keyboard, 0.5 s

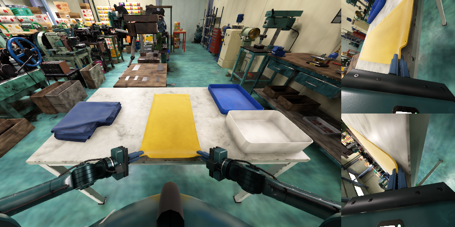R 134 478 281, -51 51 69, 0 80 -59, 3. L -137 477 279, 64 45 62, 1 81 -59, 3. Base. Head 0 40. Camera 500, 0 64 77, 100 0 0

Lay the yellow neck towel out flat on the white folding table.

R> r2 w2 i1 z15 L> r1 w2 z15
